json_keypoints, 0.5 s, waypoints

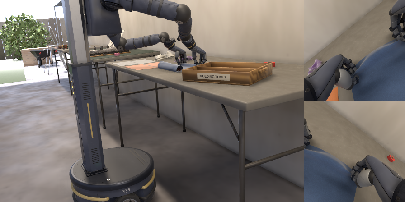R 605 -105 821, -1 7 -100, 100 -3 -1, 0, tips 16 45 122, 21 56 125, 4 55 124, -12 52 121, -28 54 109. L 594 85 813, 2 -7 -100, -100 2 -2, 14, tips 16 -35 122, 21 -63 124, 5 -66 124, -12 -64 122, -28 -66 109. Base. Camera -417 -1678 1086, 39 89 -25, 91 -42 -8
{"right": {"points": [605.3, -114.0, 940.9, 594.7, -105.2, 821.2, 614.7, -105.8, 821.1], "thumb": [15.5, 44.5, 121.8], "index": [20.8, 56.4, 125.2], "middle": [4.1, 55.4, 124.0], "ring": [-12.2, 52.0, 121.3], "little": [-27.8, 53.6, 109.4]}, "left": {"points": [591.3, 92.6, 933.1, 576.8, 85.1, 813.0, 610.8, 84.3, 813.7], "thumb": [15.9, -35.4, 122.0], "index": [20.6, -63.2, 124.1], "middle": [4.5, -65.7, 123.7], "ring": [-12.3, -63.8, 121.7], "little": [-27.7, -65.8, 109.4]}, "base": [0.0, 0.0, 0.000]}

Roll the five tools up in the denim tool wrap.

{"right": {"points": [605.9, -113.9, 940.3, 595.0, -105.1, 820.7, 615.4, -105.7, 820.6], "thumb": [16.8, 53.8, 118.1], "index": [20.5, 48.5, 122.3], "middle": [4.3, 54.4, 123.7], "ring": [-12.2, 52.6, 121.3], "little": [-27.6, 54.3, 109.4]}, "left": {"points": [588.1, 93.3, 927.6, 572.5, 85.9, 807.6, 606.2, 85.2, 808.0], "thumb": [15.9, -33.4, 123.4], "index": [20.6, -62.2, 124.4], "middle": [3.6, -63.8, 125.0], "ring": [-12.3, -60.3, 121.7], "little": [-27.7, -62.3, 109.4]}}
